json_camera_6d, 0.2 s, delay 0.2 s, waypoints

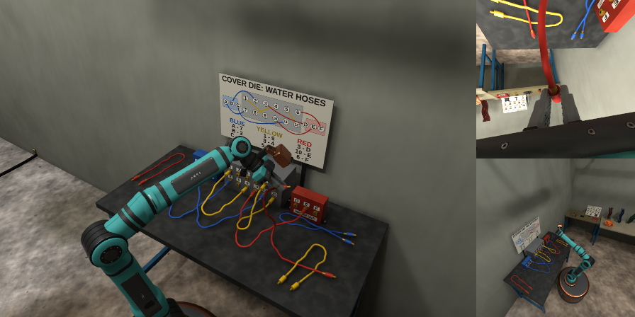R 165 105 1356, 75 63 21, 23 -55 80, 17. Base. Camera 1220, 0 -82 -57
{"arm": {"position": [0.165, 0.105, 1.356], "rotation": [-0.623, 0.551, 0.555, 0.232, -0.548, 0.804], "gripper": 0.017}, "base": [0.000, 0.000, 0.000]}

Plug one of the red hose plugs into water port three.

{"arm": {"position": [0.102, 0.001, 1.337], "rotation": [-0.559, 0.700, 0.445, -0.049, -0.563, 0.825], "gripper": 0.000}, "base": [0.000, 0.000, 0.000]}
